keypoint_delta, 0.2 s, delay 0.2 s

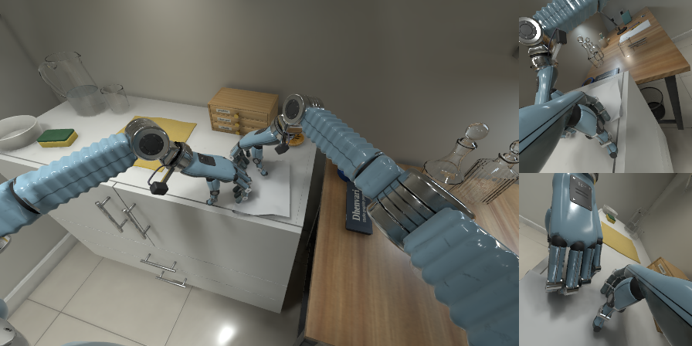R -20 473 477, 16 98 -16, -85 21 48, 58, tips 16 51 128, 25 126 127, 7 126 127, -11 127 122, -27 130 106. L -92 474 367, -18 98 -8, -93 -20 -32, 57, tips 16 -53 128, 24 -126 127, 6 -127 127, -11 -127 123, -28 -130 106. Camera 497, 0 72 70, 100 0 0

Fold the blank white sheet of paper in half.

R504489535499498489498501504t500500500i500502500m500500500r500500500l500500500 L500504500494497498502500501t500501500i500498500m500501501r500500500l500500500
